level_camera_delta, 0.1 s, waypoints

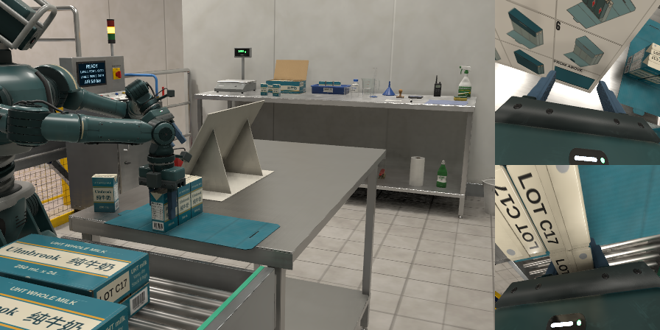R -215 425 1285, 0 100 0, 90 0 -44, 40. L -230 313 1673, 61 77 -19, -30 0 -95, 78. Base. Camera 471, 0 23 97, 100 0 0

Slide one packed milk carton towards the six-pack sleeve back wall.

R500502498500501500516 L500501500500500500500 B500500500
